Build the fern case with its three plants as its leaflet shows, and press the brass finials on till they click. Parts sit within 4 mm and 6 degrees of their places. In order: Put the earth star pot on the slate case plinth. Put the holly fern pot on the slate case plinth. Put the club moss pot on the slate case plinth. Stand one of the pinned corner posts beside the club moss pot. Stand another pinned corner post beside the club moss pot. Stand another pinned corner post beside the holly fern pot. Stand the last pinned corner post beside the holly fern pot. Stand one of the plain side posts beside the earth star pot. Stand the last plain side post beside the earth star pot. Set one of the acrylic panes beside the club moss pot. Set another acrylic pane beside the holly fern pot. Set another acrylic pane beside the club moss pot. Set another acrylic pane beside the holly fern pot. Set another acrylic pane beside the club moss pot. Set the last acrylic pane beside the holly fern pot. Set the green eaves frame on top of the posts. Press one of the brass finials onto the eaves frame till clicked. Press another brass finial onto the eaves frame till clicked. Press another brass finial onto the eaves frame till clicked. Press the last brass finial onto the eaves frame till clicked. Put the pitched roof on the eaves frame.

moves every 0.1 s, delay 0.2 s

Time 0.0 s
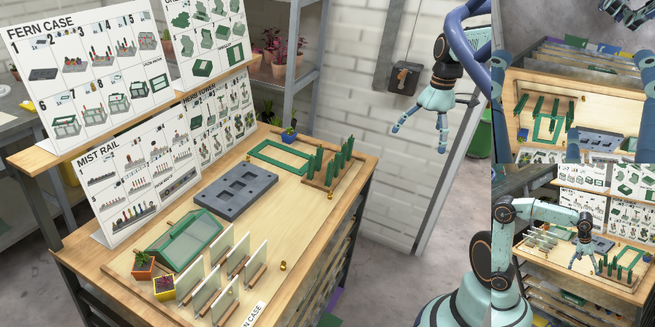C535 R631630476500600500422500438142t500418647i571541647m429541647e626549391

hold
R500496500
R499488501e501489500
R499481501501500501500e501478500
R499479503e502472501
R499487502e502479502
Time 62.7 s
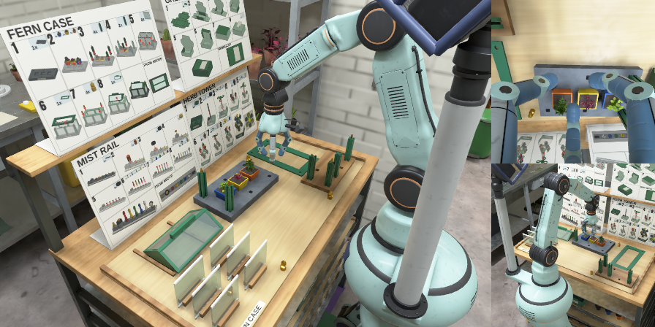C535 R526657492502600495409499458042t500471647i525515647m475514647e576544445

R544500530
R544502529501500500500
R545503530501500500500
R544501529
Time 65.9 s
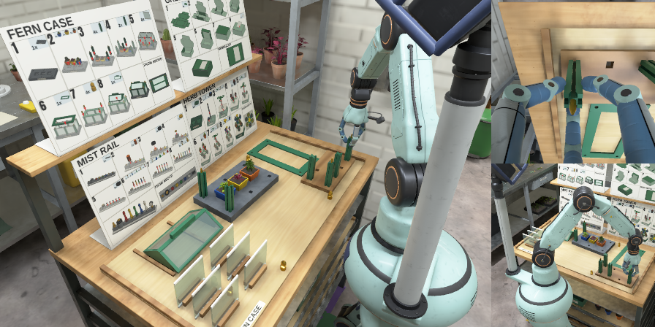C535 R600676542500600500411500455020t500481647i517510648m486508648e597556476

Rt500510496i487492494m509495495
hold
Ri489492494
Ri490491494
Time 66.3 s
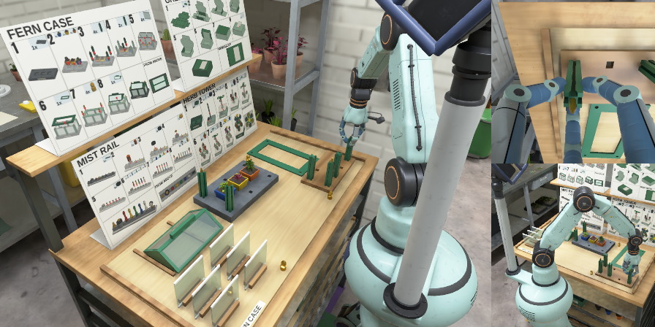C535 R600676542500600500411500455017t500483647i515510647m488507646e597556476

R500498500
R500491499
R499483499
R491477498
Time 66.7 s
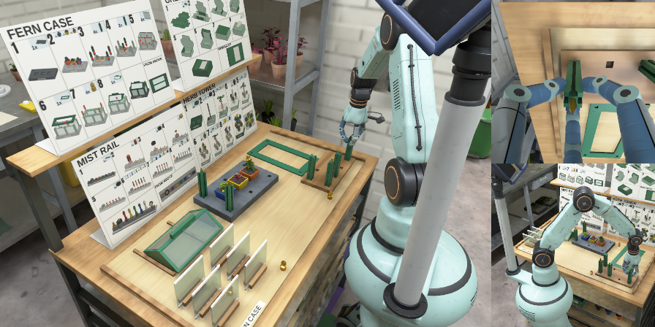C535 R600675542500600500411500455017t500483647i515510647m488506646e597556476

R479475498
R464482497
R452492495
R447497494499501500500
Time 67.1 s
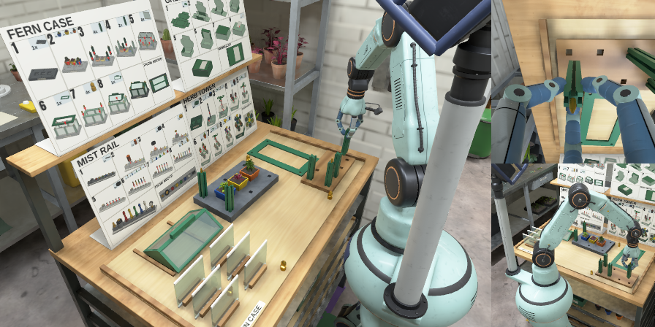C535 R594666541500600501411500455017t500483647i515510647m488506646e596552471

R447496493t500510496i490490494
R448497493500501501500t500509496m508497496
R451499494500501501500t500510495i489490493m509496495
R451499495t500511495i488489493m509495495
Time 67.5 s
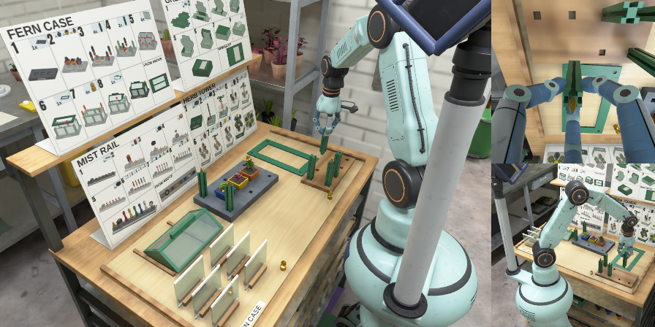C535 R571664538501600500410501456016t500483647i516509647m489506646e587552468

R451497494500501500500t500512494i487489492m510494494
R452497493i486488491m511494494
R450498492500501501500
R448498492t500511495i488489492m509495495
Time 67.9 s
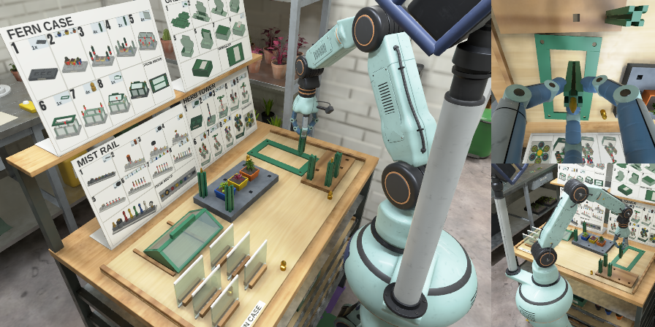C535 R550663535501600500410501457016t500483647i516509647m489506646e579554467

R446497494499501501500t500508496i490491494m506496497
R447497493
R450498493500501501500t500510496i489490494
R451497492t500510496i490490494m506497497
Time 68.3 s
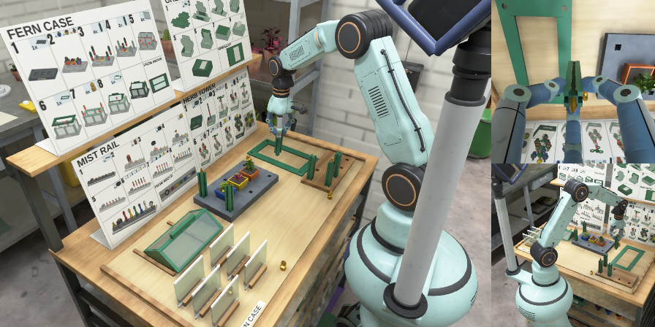C535 R524662532501600499409500459016t500482647i516509647m489506646e566559468

R452498492500501500500
R457503493
R466509495t501511495i488490493m507496496
R480514497i488489493m507495496
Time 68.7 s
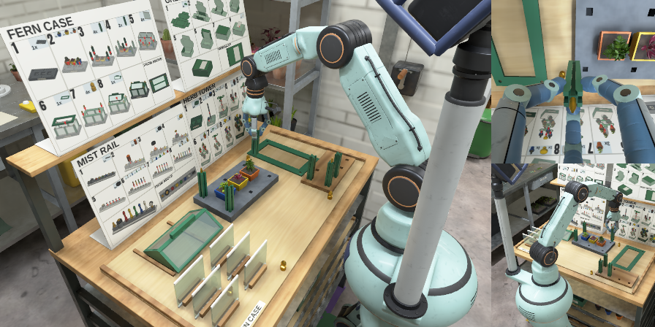C535 R505661528501600500408501460016t500483647i516509647m489507646e559563468

R494516499i487489492m508495495
R500510501t501512494i486488492m509494495
Rt501512494m508495495
R500500500500500501500t501510495i488489493m506496497
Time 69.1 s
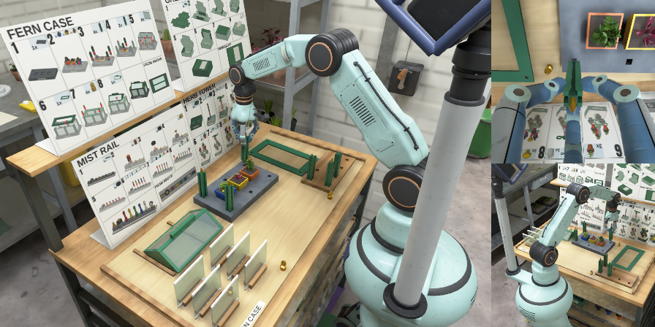C535 R498667527501600499408501460016t500483647i516509647m489506646e552569470

Rt501509496i490491494m504497498
Rt501509496i489490494
Rt501510496
R499501501500501499500t501510496
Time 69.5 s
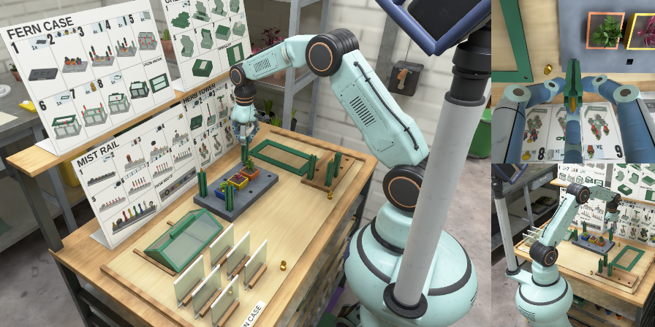C535 R498667527500600499408500460016t500482647i516509647m489506646e553569470

R498503501499501497500
R498504501499500497500
R498503501499500498500
hold
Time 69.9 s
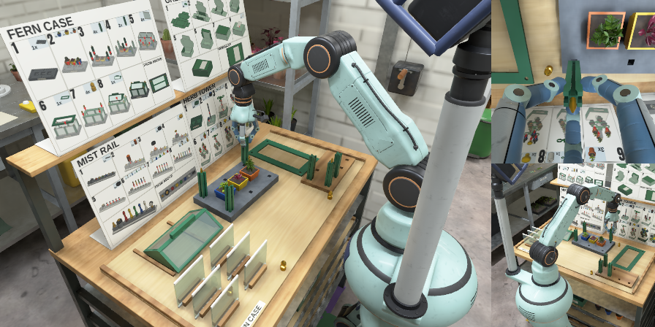C535 R498668528503600499408502461016t500482647i516509647m489506646e552570471

hold
hold
R500503499
R500506499t501511495m503497498
R500507499
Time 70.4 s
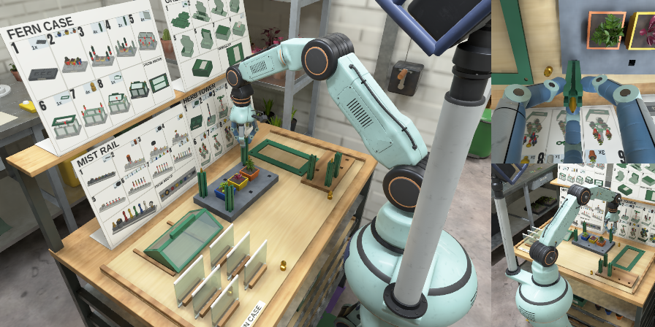C535 R497668528504600498408503461016t500482647i516509647m489506646e550572471

R500507500
R499508500
R499508500
R500505500
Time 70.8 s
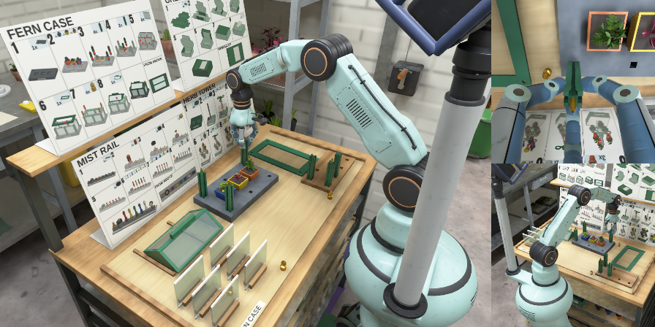C535 R497672528504600498408503461017t500483647i516509647m488506646e550573472

Rt501511495i489489493m504497498
Rt501511495i488488492m505496498
Rt501512494i486487491m507496496
Rt501510495i489490493m506496497
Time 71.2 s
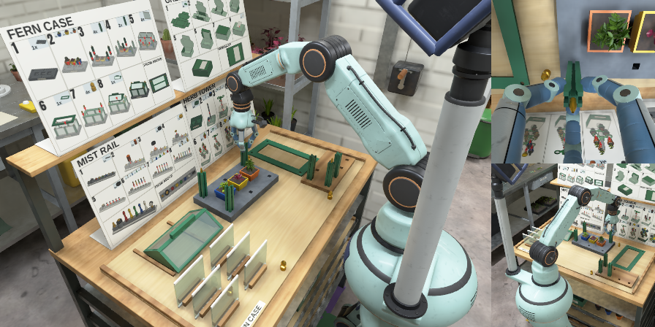C535 R497673528504600498408503461016t500483647i516509647m488506646e549574472

R500501500t500503499i496496498m502499499
Rt500499500i501501500m499501500
Rt500497500i503502500m497502500
Rt500495500i504502500m495503500
Rt500490500i508504500m489506501
Rt500493500i506503500
Rt500497500i503502500
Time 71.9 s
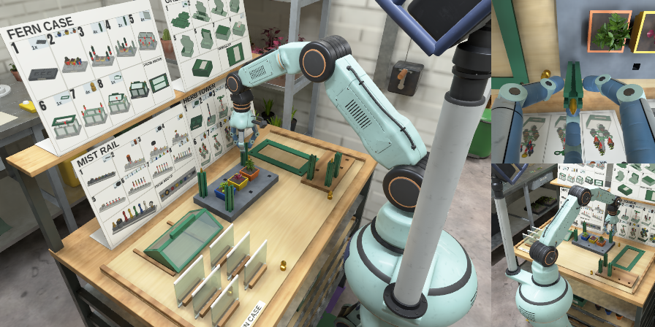C535 R497674528504600498408503461029t500476647i520512647m483510646e549574472

hold
Rm499501500
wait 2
R500490500
R500479499
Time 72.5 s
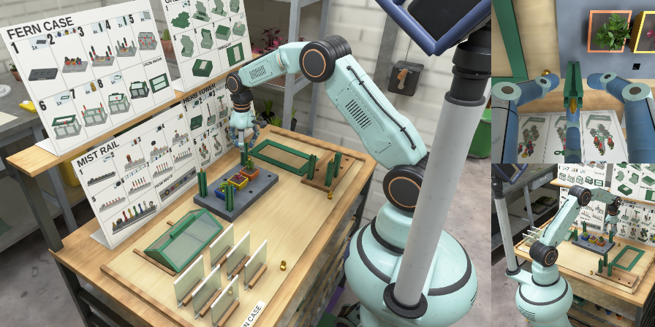C535 R497673528504600498408503461038t500473647i524514647m477513647e549574472

R504469498
R511464495t500498500i502501500m498501500
R525468490500499500500
R539477485
